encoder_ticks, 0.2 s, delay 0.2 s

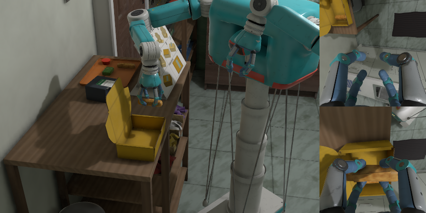R joints 66 46 -67 101 75 -83 -13, 463 -170 140, 7 6 -100, 19 98 7, 37, tips 0 -25 122, 25 0 122, 0 25 122, -25 0 122. L joints 80 64 -41 125 -86 100 -111, 399 200 392, 33 -12 -94, -93 15 -34, 38, tips 0 26 123, 26 0 123, 0 -25 123, -26 0 123. Torso joints 564. Base. Camera 1333 959 953, -54 -67 -51, -77 64 -2
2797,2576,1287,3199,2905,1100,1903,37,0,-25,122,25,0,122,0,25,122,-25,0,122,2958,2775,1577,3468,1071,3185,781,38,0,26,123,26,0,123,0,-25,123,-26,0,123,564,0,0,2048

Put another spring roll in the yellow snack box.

2837,2391,1262,2865,2889,1161,1714,22,0,-12,116,5,0,113,0,5,112,-6,0,113,2956,2776,1577,3469,1071,3183,781,38,0,25,123,26,0,123,0,-25,123,-26,0,123,564,0,0,2048
